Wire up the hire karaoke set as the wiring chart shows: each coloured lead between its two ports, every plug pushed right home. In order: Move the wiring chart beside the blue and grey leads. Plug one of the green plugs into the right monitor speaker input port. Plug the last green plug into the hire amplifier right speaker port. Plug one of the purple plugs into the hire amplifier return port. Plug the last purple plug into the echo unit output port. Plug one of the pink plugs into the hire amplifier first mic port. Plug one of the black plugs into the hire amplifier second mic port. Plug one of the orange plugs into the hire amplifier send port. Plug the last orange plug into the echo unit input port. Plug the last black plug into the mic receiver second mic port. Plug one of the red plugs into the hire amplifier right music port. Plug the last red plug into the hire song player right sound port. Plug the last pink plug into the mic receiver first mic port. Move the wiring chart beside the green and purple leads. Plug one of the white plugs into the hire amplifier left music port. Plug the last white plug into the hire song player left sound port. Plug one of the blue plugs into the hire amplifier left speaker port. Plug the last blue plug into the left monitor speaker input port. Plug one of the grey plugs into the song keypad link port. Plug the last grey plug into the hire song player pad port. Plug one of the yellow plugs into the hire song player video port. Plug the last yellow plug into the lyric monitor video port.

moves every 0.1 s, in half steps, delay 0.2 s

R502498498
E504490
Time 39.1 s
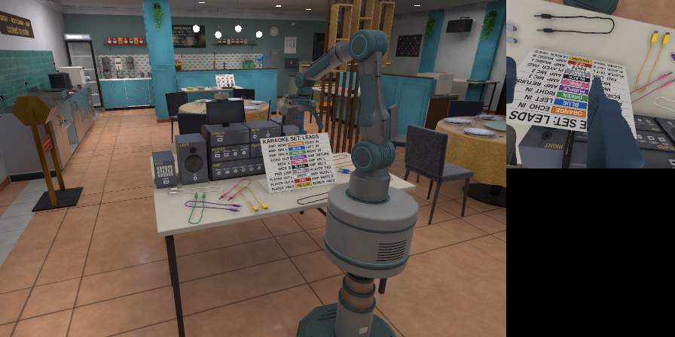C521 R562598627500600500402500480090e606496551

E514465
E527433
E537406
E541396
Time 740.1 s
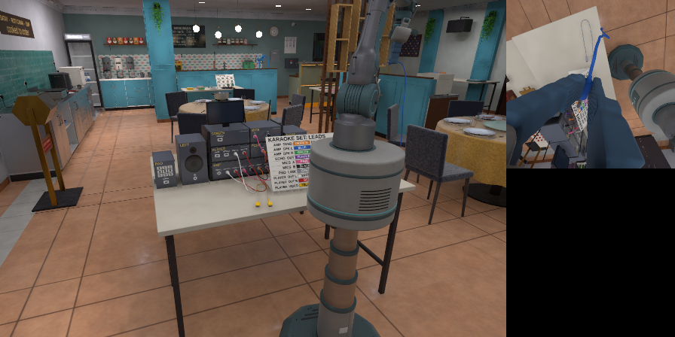C521 R670515640495600505475503403010e616447561

hold
hold
hold
hold
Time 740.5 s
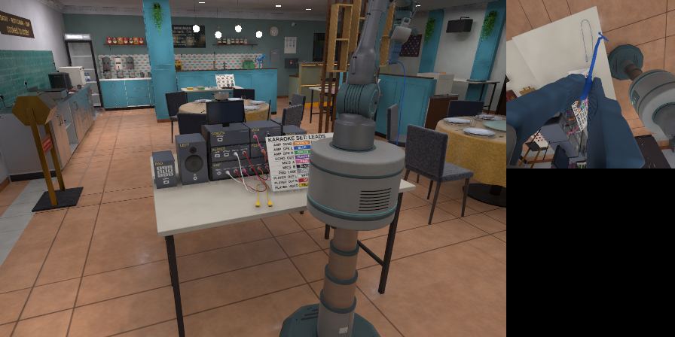C521 R670515640495600505475503403010e616447561

hold
hold
hold
hold
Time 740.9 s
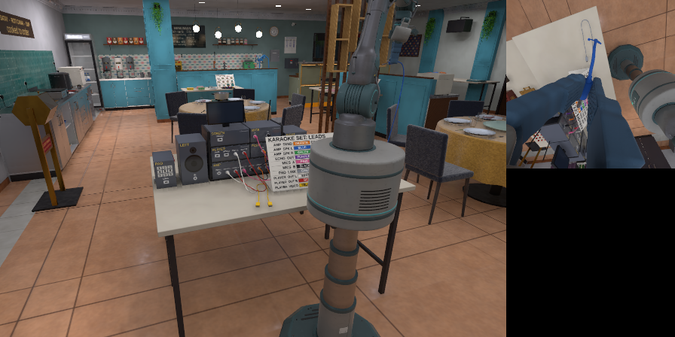C521 R670515640495600505475503403010e616447561

hold
hold
hold
hold
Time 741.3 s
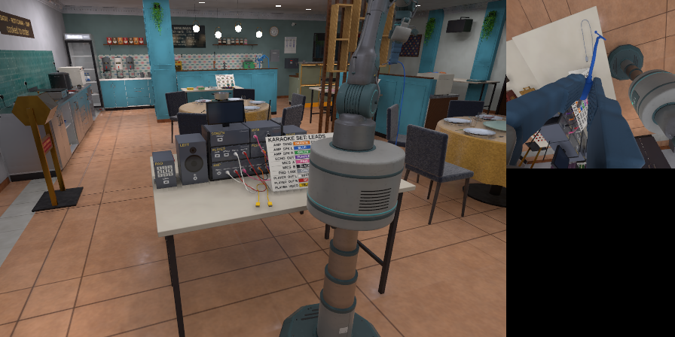C521 R670515640495600505475503403010e616447561

hold
hold
hold
hold
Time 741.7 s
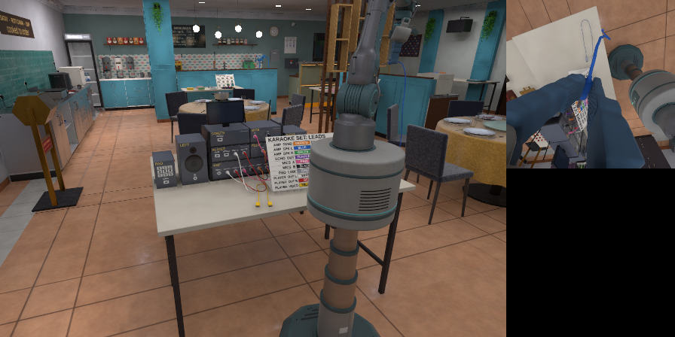C521 R670515640495600505475503403010e616447561

hold
hold
hold
hold
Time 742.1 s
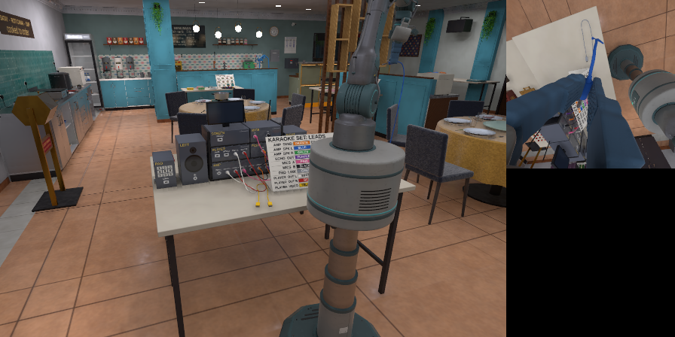C521 R670515640495600505475503403010e616447561

hold
hold
hold
hold
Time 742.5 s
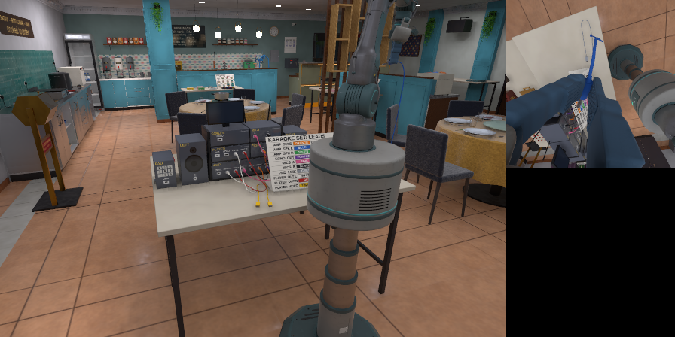C521 R670515640495600505475503403010e616447561

hold
hold
hold
hold
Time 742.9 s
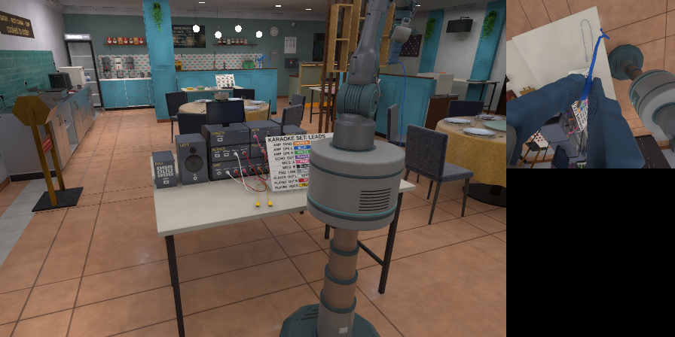C521 R670515640495600505475503403010e616447561

hold
hold
hold
hold
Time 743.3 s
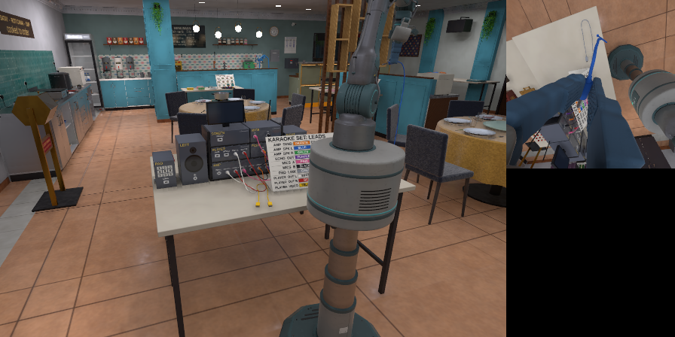C521 R670515640495600505475503403010e616447561

hold
hold
hold
hold
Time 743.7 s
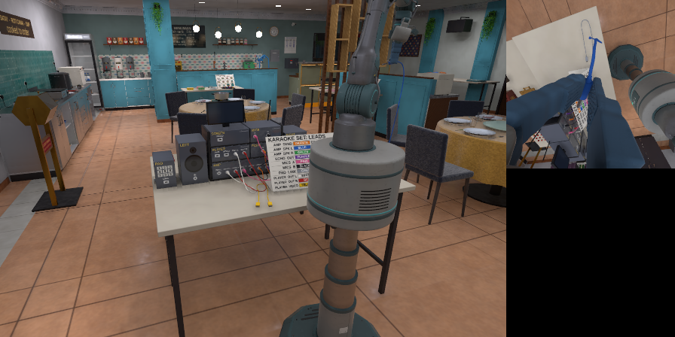C521 R670515640495600505475503403010e616447561

hold
hold
hold
hold
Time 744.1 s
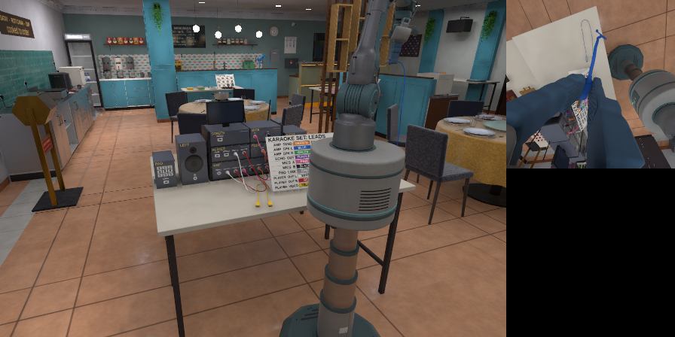C521 R670515640495600505475503403010e616447561

hold
hold
hold
hold
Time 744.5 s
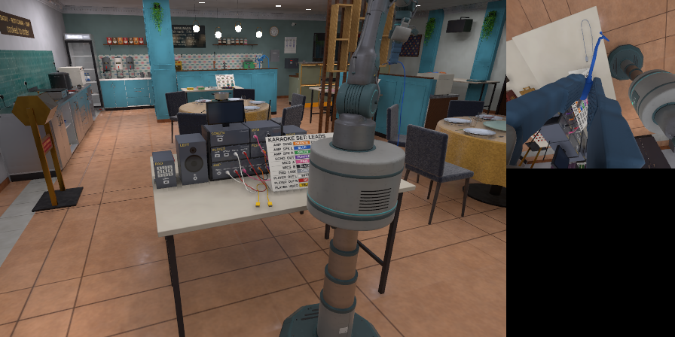C521 R670515640495600505475503403010e616447561

hold
hold
hold
hold
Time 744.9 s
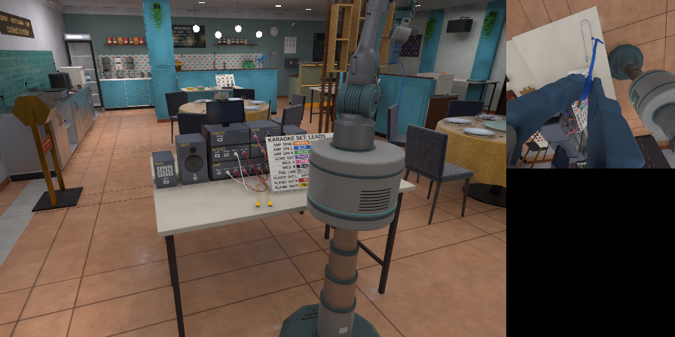C521 R670515640495600505475503403010e616447561

hold
hold
hold
hold
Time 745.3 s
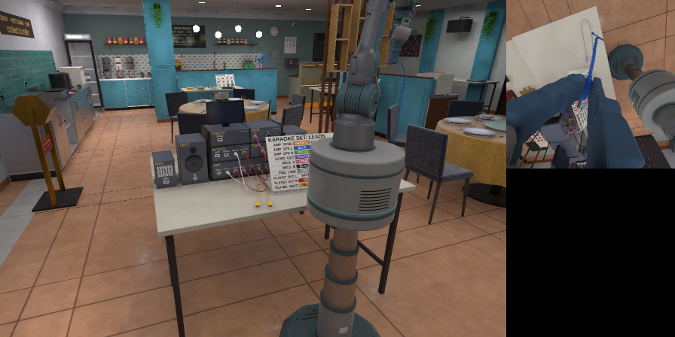C521 R670515640495600505475503403010e616447561

hold
hold
hold
hold
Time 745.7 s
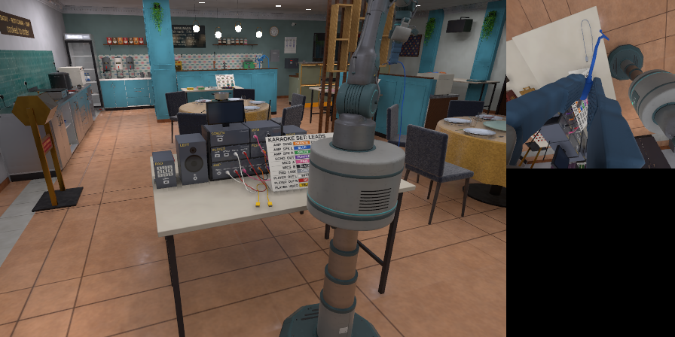C521 R670515640495600505475503403010e616447561

hold
hold
hold
hold
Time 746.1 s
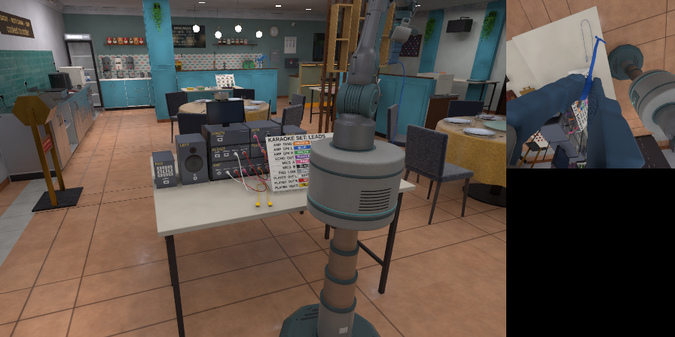C521 R670515640495600505475503403010e616447561

hold
hold
hold
hold
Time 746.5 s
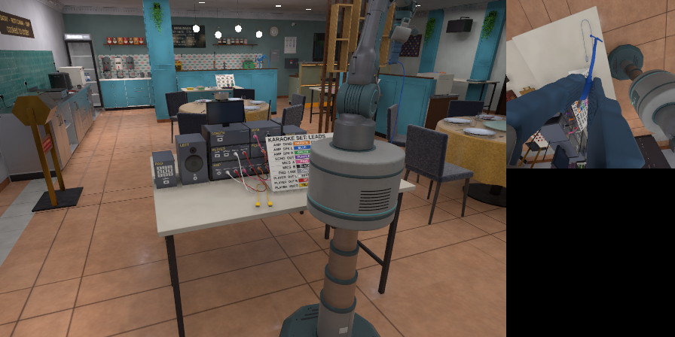C521 R670515640495600505475503403010e616447561

hold
hold
hold
hold
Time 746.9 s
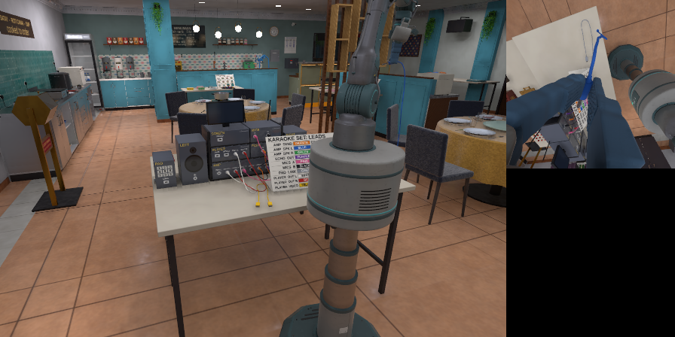C521 R670515640495600505475503403010e616447561

hold
hold
hold
hold
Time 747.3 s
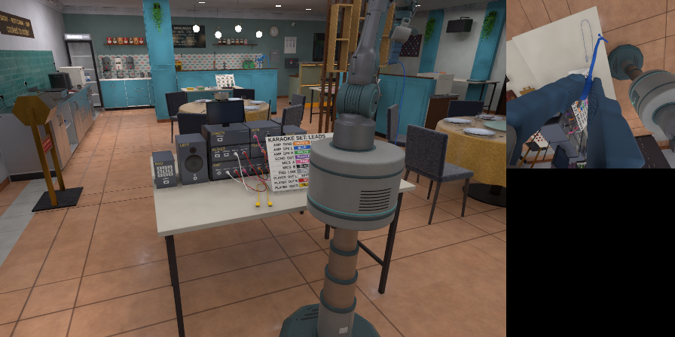C521 R670515640495600505475503403010e616447561

hold
hold
hold
hold
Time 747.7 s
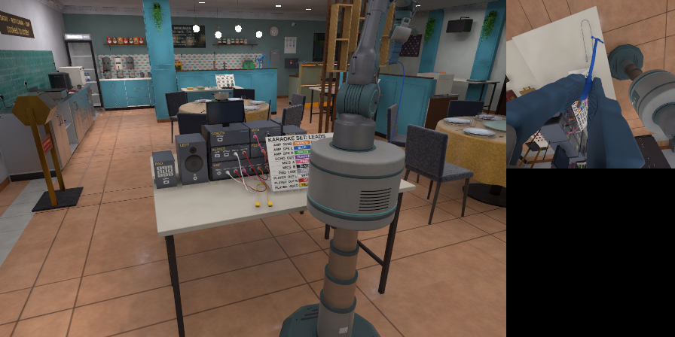C521 R670515640495600505475503403010e616447561

hold
hold
hold
hold
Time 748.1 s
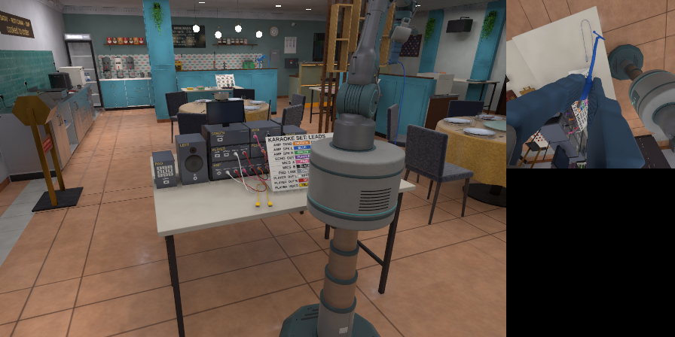C521 R670515640495600505475503403010e616447561

hold
hold
hold
hold
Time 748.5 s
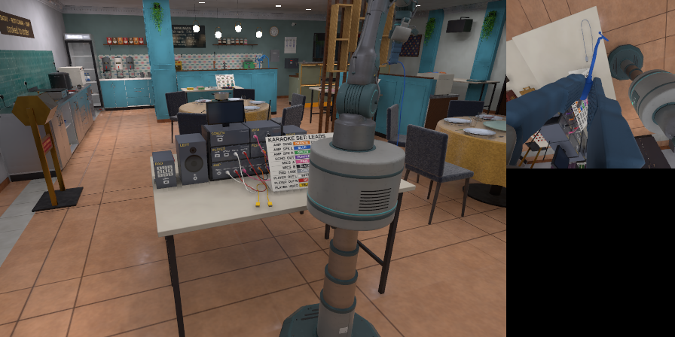C521 R670515640495600505475503403010e616447561

hold
hold
R491496496
R482496494500502500500
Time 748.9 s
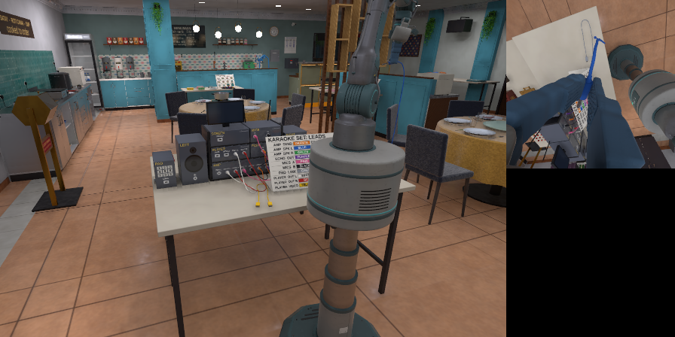C521 R670515640495600505475503403010e616447561

R469496493500506500500
R463496493500508500500
R457496493500508500500
R455496494500510500500
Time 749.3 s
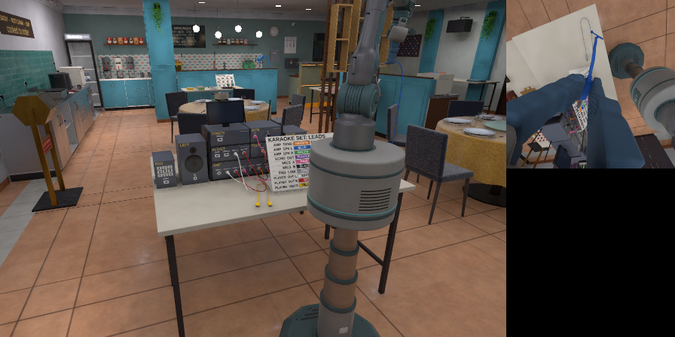C521 R666515639496600505472503404010e614446559

R448498493498512501500
R441496492498512501500
R433494492498514501500
R427494489501516502500
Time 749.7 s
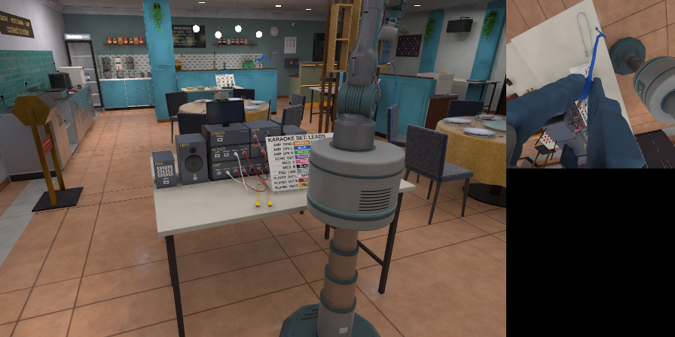C521 R657515638496600504465503407010e609444556

R417496487499516503500
R407496487499518503500
R403496488498520501500
R402496487498520501500
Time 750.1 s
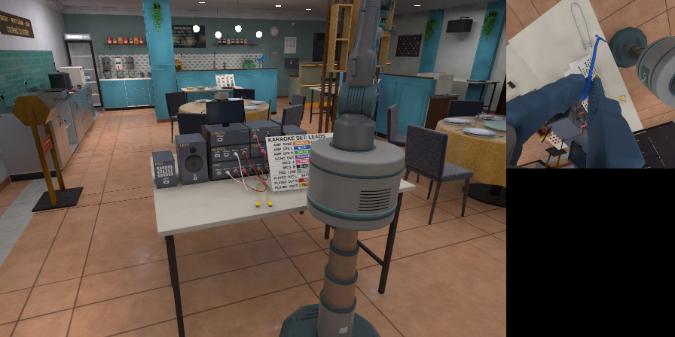C521 R641515637496600504454502411010e603443550

R405494484499520503500
R405492482499518503500
R406492477499516503500
R409496475500516503500
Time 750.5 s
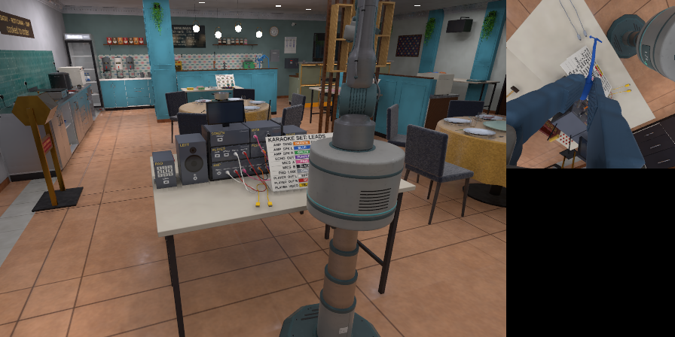C521 R621514635497600504441501419010e597441542

R413496474500514503500
R417494476500514503500
R415492476500514503500
R410494477500514503500
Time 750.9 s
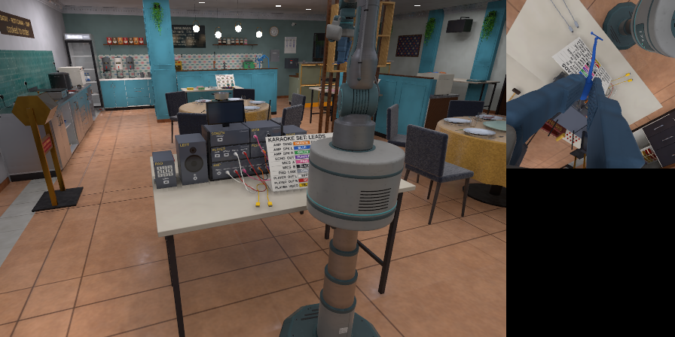C521 R602514630497600504433501426010e595441534

R405494475499514501500
R403492476499514501500
R405494476500514503500
R409498477500514503500
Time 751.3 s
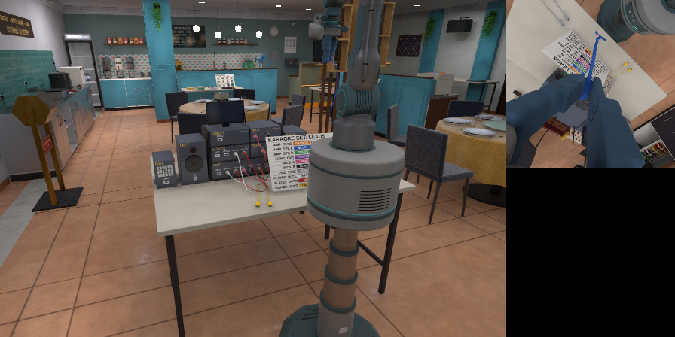C521 R583513625498600504425501434010e595441529

R412500475500514503500
R412498473500514503500
R418498467499512502500
R423500464499508502500
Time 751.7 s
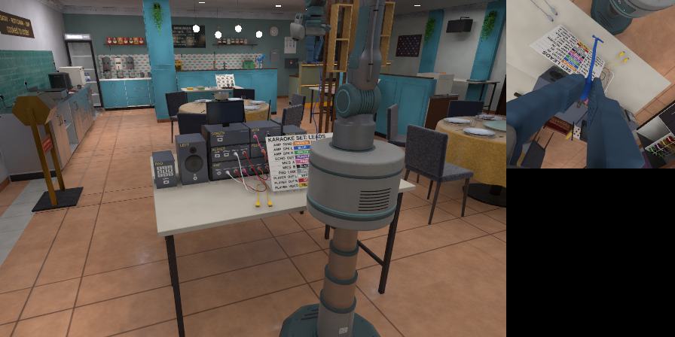C521 R564513621498600505418502442010e596441528

R423500464499506502500
R420498465499508502500
R416498464499508502500
R414498464498506503500
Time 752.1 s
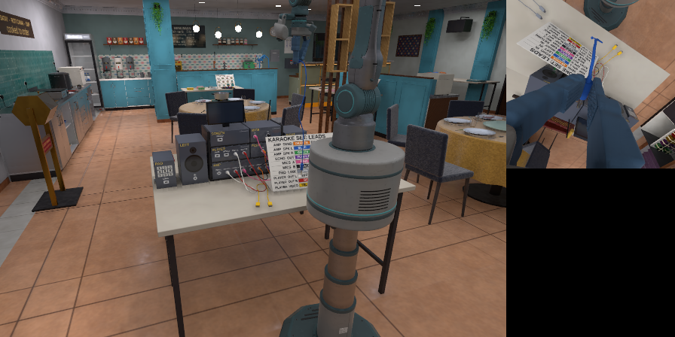C521 R547513614499600505415502448010e597441529

R414498464500506504500
R416498466499508502500
R413494463499508502500
R410492461499506502500
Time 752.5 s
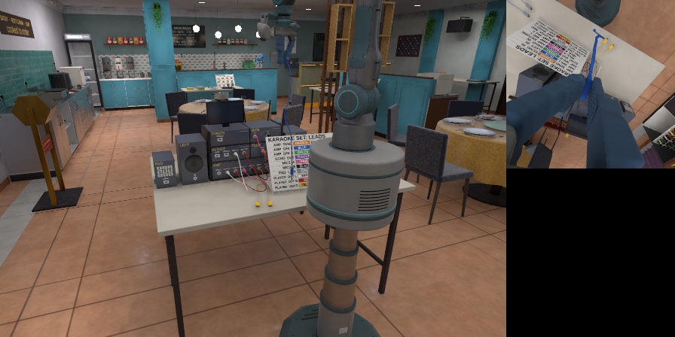C521 R529513607499600505412501453010e594441533

R413494460499506502500
R419496460499506502500
R423496452499506502500
R425496443501506503500
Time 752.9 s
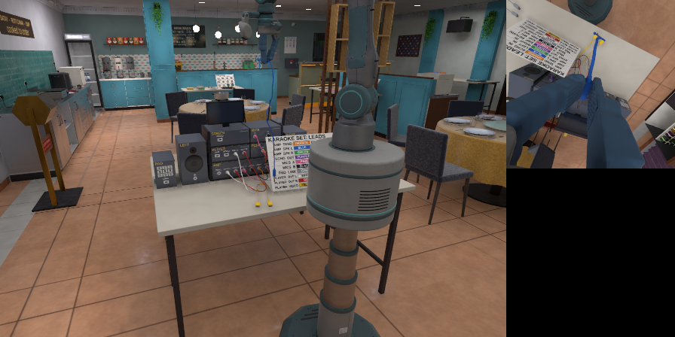C521 R511512599500600505409502458010e588441538

R433498435501506503500
R439502430501506503500
R442504427501506503500
R441504428501506503500
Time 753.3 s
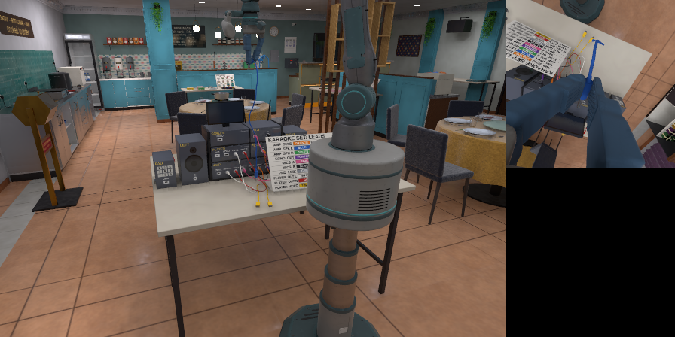C521 R495512587499600507407502462010e581442540

R441502431501504503500
R441502437501504503500
R448502444499504502500
R459502449499504502500
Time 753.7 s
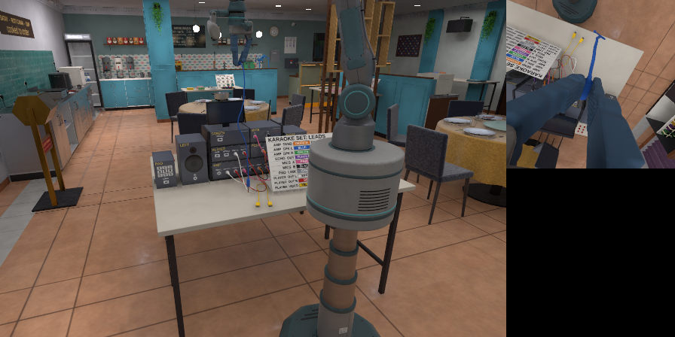C521 R482514573499600508406502466010e575443540

R471504451501502503500
R479508450503500503500
R484512454505500504500
R485514459
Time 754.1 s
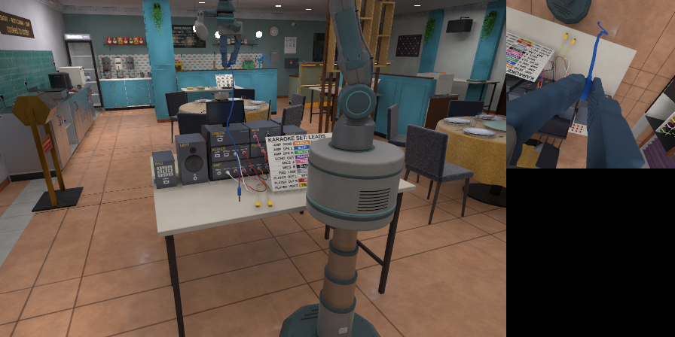C521 R474515562498600510405501468010e568444539

R489512465504500501500
R493508470
R497504478501500503500
R499500485
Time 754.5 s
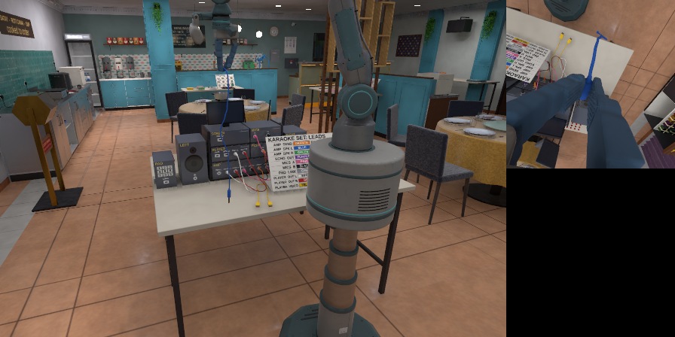C521 R470518554497599513405501468010e566445536

R501498492
R499498496
hold
R503498497
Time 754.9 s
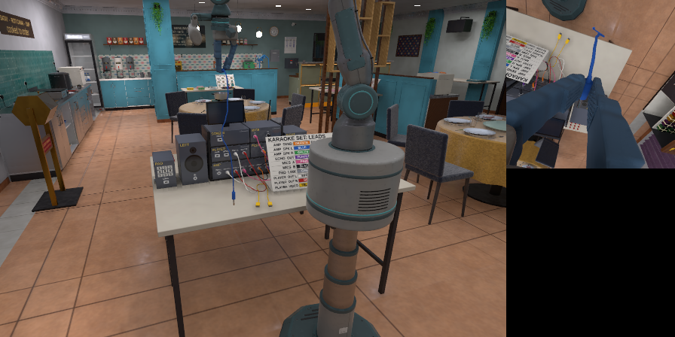C521 R469519552496599513405500468010e566445536

hold
hold
hold
hold
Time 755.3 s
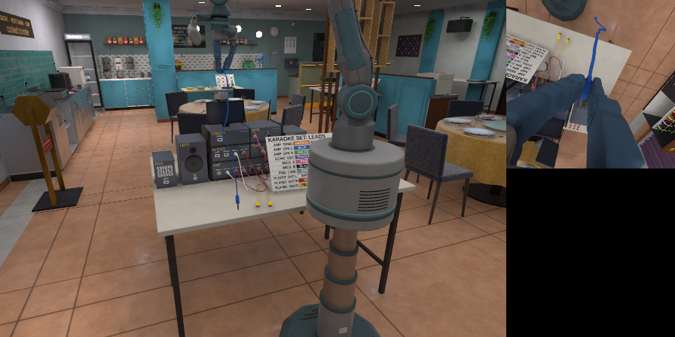C521 R469519552496599513405500468010e566445536

R505498497
R507498498
hold
hold
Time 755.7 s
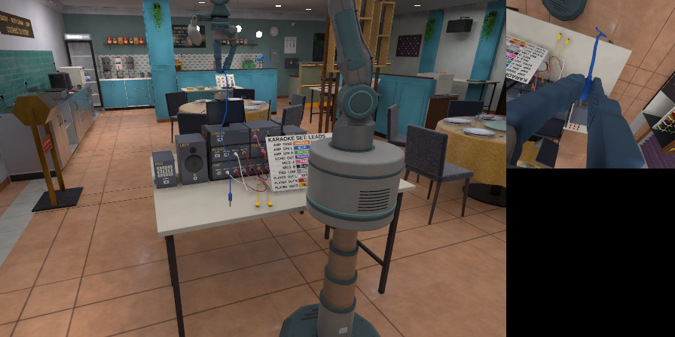C521 R469519552496599513405500468010e566445536

hold
hold
hold
hold
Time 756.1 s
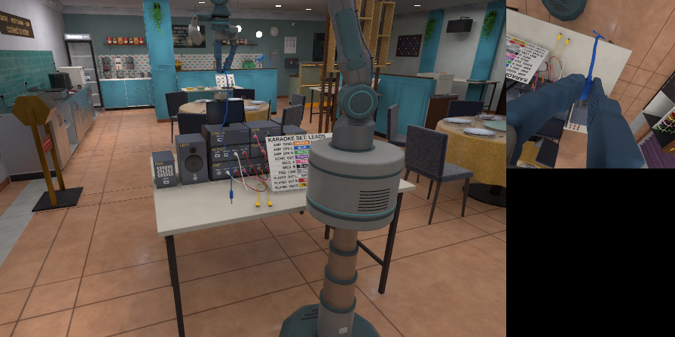C521 R469519552496599513405500468010e566445536

hold
hold
hold
hold
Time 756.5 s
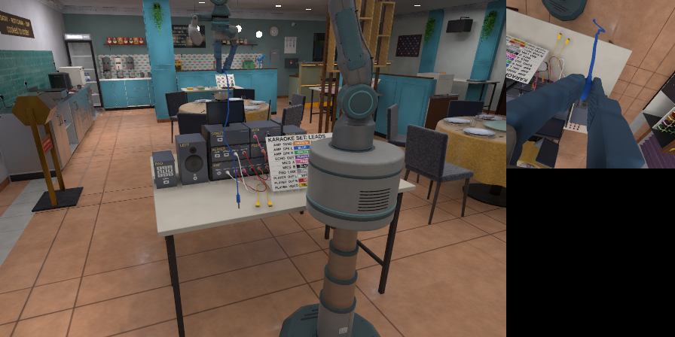C521 R469519552496599513405500468010e566445536

hold
hold
hold
hold
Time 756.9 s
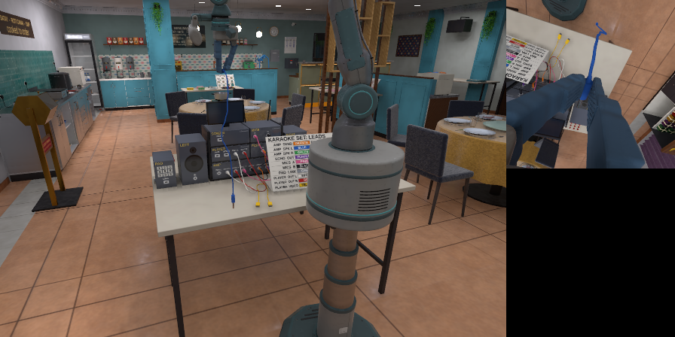C521 R469519552496599513405500468010e566445536

hold
hold
hold
hold
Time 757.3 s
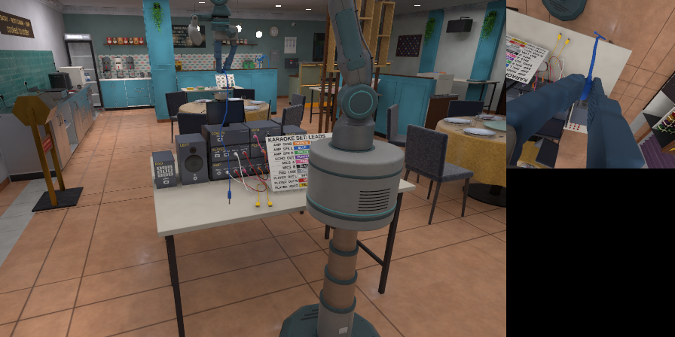C521 R469519552496599513405500468010e566445536

hold
hold
hold
hold
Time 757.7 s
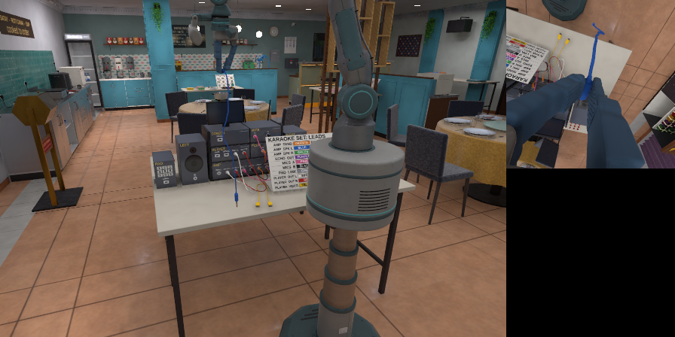C521 R469519552496599513405500468010e566445536

hold
hold
hold
hold
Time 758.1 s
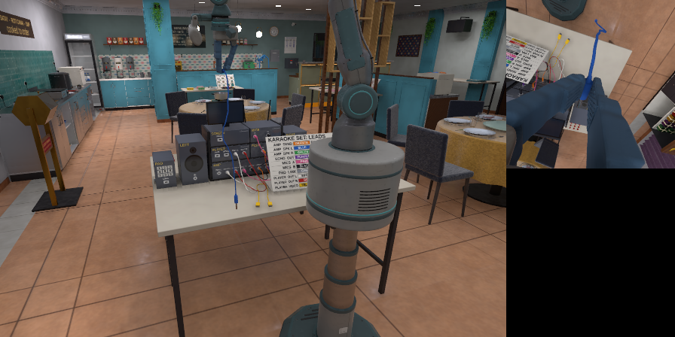C521 R469519552496599513405500468010e566445536

hold
hold
hold
hold
